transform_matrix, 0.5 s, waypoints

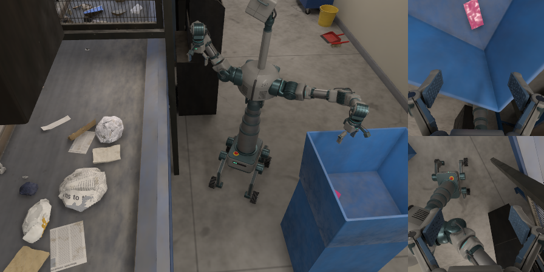R 302 -336 1332, 0 0 -100, 0 -100 0, 96. L 383 609 1147, 0 0 -100, 79 -61 0, 96. Base. Camera 1819 312 2419, -64 -25 -72, -39 92 3
right matrix: 1.000 0.000 -0.002 0.302 0.000 -1.000 0.000 -0.336 -0.002 0.000 -1.000 1.332; gripper: 0.096
left matrix: 0.610 0.792 0.002 0.383 0.792 -0.610 -0.001 0.609 0.001 0.002 -1.000 1.147; gripper: 0.096
base: 0.000 0.000 0.000

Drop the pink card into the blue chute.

done
